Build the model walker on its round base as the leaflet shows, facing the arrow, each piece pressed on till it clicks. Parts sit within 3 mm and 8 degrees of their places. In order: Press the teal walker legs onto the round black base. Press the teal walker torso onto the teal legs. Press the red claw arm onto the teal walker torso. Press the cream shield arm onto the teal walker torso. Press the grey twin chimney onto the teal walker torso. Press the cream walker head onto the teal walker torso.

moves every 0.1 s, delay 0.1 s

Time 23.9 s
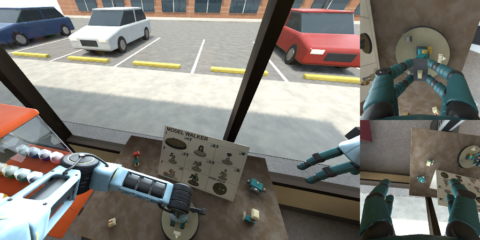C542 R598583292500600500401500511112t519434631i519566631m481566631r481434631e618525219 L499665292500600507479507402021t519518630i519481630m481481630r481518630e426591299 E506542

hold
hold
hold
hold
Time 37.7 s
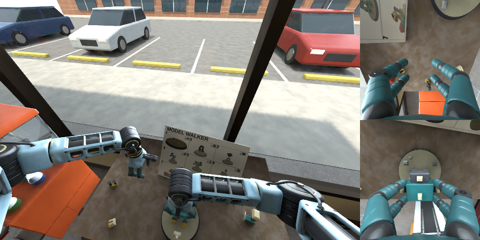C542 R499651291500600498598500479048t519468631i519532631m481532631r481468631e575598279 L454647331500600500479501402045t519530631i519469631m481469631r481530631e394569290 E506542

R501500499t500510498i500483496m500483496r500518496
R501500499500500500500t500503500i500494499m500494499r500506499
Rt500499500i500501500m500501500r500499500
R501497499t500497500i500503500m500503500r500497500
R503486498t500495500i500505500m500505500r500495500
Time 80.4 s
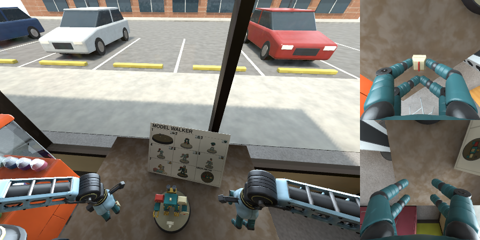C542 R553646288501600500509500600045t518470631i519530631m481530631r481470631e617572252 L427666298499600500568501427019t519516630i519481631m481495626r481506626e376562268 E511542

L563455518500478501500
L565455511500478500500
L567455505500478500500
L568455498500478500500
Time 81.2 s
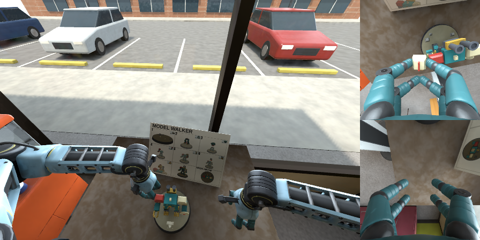C542 R553646287501600500509500600045t518470631i519530631m481530631r481470631e617572252 L470637303498600499595502469019t519516630i519481631m481495626r481506626e396572295 E511542

L550508478500483500500
L533521483500489500500
L518525490
L506520495500498499500
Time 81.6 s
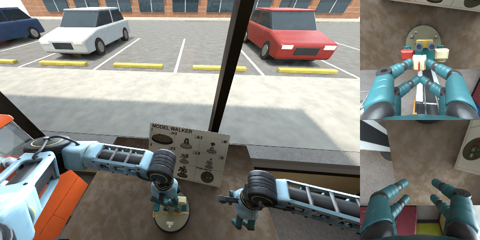C542 R552646287500600500509500600045t518470631i519530631m481530631r481470631e617572252 L487638296497600498599503489019t518517630i519481631m481495626r481506626e412579305 E511542

hold
hold
hold
hold
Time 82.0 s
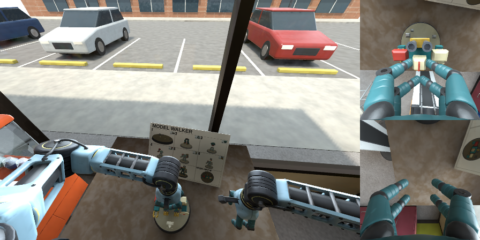C542 R552646287500600500509500600045t518470631i519530631m481530631r481470631e617572252 L489643295498600498600502490019t518517630i519481631m481495626r481506626e414581304 E511542

hold
L500501499501499500500
L500502498503497501500
L500503498
L500504498
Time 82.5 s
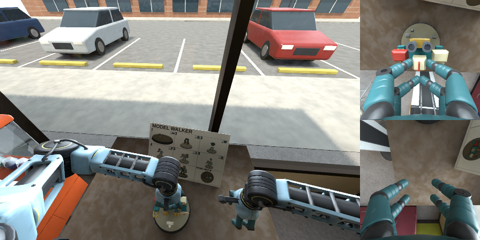C542 R552646287500600500509500600045t518470631i519530631m481530631r481470631e617572252 L489643295498600499600502492019t518517630i519481631m481495626r481506626e414582304 E511542

L500505499
L499506499
L499506499t501483493i499530484
L499506499
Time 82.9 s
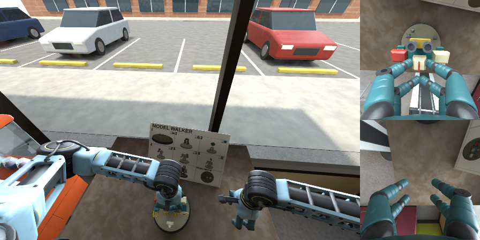C542 R552646287500600500509500600045t518470631i519530631m481530631r481470631e617572252 L489645295497600500600503493019t518517630i519481631m481495626r481506626e415582304 E511542

L499505499
L499505499
L499505499
L499505499
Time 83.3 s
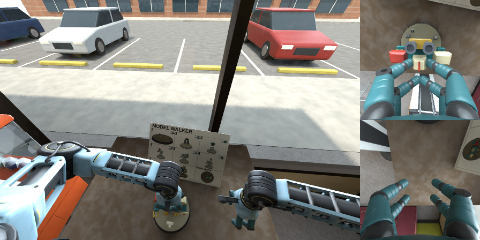C542 R552646287500600500509500600045t518470631i519530631m481530631r481470631e617572252 L489647295497600500600503493019t519517630i519481631m481495626r481506626e415583304 E511542

L499505499
hold
hold
L499500500500500500500
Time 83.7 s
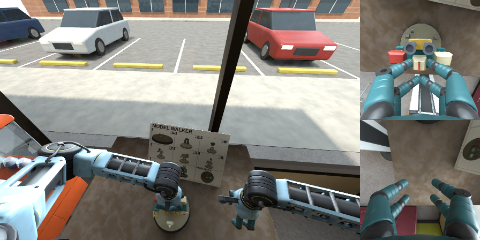C542 R552646288500600500509500600045t518470631i519530631m481530631r481470631e617572252 L489647296497600501600503493019t519517630i519481631m481495626r481506626e415583304 E511542

hold
L499500499
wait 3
L499499499
L499498499
hold
hold
L499500499t500487495i499523490m500509495r500491495
Lt500496499i500508498m500503499r500497499
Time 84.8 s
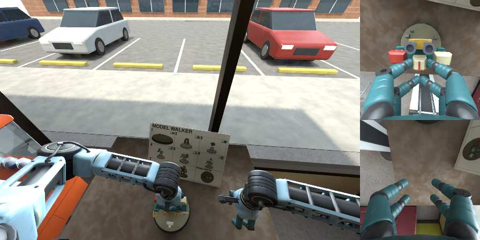C542 R552646287500600500509500600045t518470631i519530631m481530631r481470631e617572252 L489647295497600501600503493020t519518631i519481631m481494626r481506626e415583304 E511542

Lt500501500i500499500m500499500r500501500
L499497499t500503500i500497500m500497500r500503500
L498486499t500504500i500495500m500495500r500505500
L496474500t500511500i500489500m500484503r500515503
L484466504t500509500i500493500m500483504r500516504
L470465508499500500500t500505500m500485503r500514503
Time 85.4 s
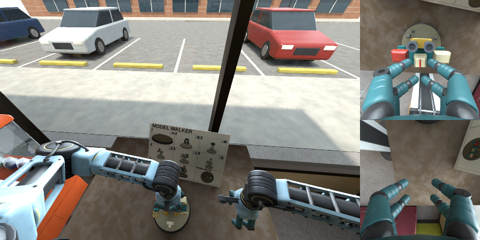C542 R552646287500600500509500600045t518470631i519530631m481530631r481470631e617572252 L488643295497600501600503493032t519524631i519475631m481488627r481513627e414582304 E511542

L451476512499500499500m500491502r500509502
L436490515m500495501
L428506517r500503501
L427516518500500500500
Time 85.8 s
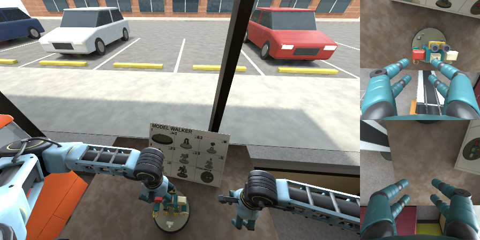C542 R552646287500600500509500600045t518470631i519530631m481530631r481470631e617572252 L475635299499600500600501493042t519529631i519471631m481473631r481526631e399574298 E511542

L428521518500500500500m500499500
L430521517500500500500r500501500
L434520515
L441518513
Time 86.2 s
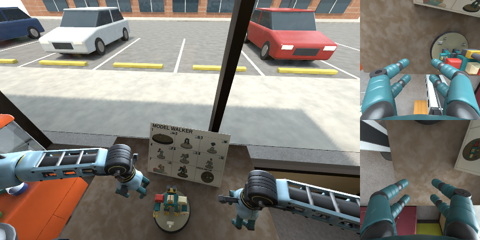C542 R553646287500600500509500600045t518470631i519530631m481530631r481470631e618572252 L452641306500600500600500493042t519529631i519471631m481472631r481528631e383566281 E511542

L452515511500500500500
L464511509
L478507506
hold
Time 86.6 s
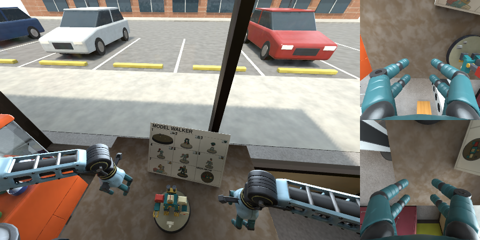C542 R553646287500600500509500600045t518470631i519530631m481530631r481470631e618572252 L435646310500600499600500493042t519529631i519471631m481472631r481528631e377560271 E511542

hold
hold
hold
hold
hold
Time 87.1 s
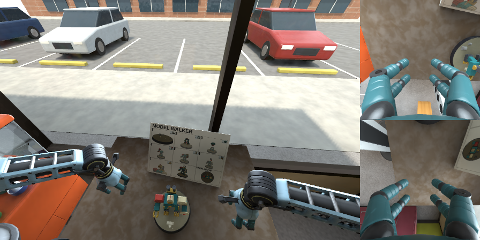C542 R553646287500600500509500600045t518470631i519530631m481530631r481470631e617572252 L432647311500600499600500493042t519529631i519471631m481472631r481528631e377560269 E511542

hold
L502499498
hold
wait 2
L500500499
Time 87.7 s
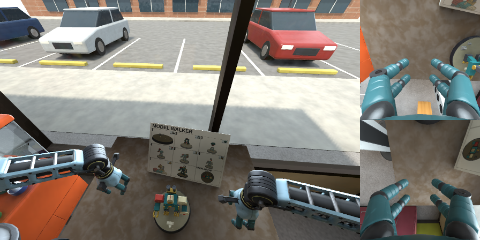C542 R553646287500600500509500600045t518470631i519530631m481530631r481470631e617572252 L432647311500600499600500493042t519529631i519471631m481472631r481528631e377560270 E511542

hold
hold
hold
hold
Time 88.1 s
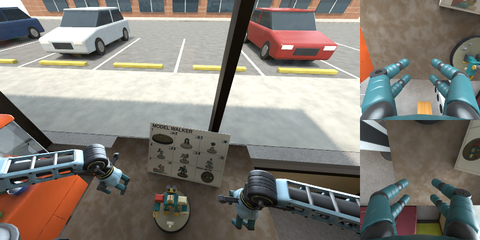C542 R553646287500600500509500600045t518470631i519530631m481530631r481470631e617572252 L432647311500600499600500493042t519529631i519471631m481472631r481528631e377560270 E511542

hold
hold
hold
hold
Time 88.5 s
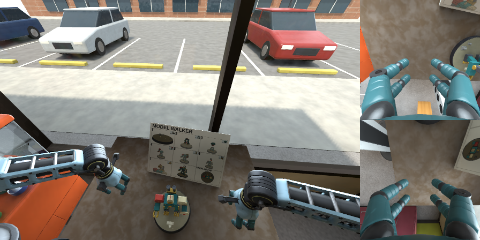C542 R553646287500600500509500600045t518470631i519530631m481530631r481470631e617572252 L432647311500600499600500493042t519529631i519471631m481472631r481528631e377560270 E511542

done
